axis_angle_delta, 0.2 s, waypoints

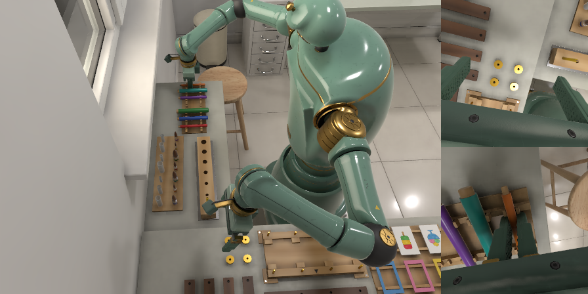R 533 -310 761, 0 0 -100, -2 -100 0, 9. L 445 443 982, 31 0 -95, 1 -100 0, 110. Base. Camera 483 788 1809, -4 -58 -81, -100 7 0

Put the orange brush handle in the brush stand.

right position: 0.0 0.0 0.2; rotation: 0.08 1.00 -0.03 0.4; gripper: 0.0
left position: 0.0 0.0 0.0
base: 0.0 0.0 0.0
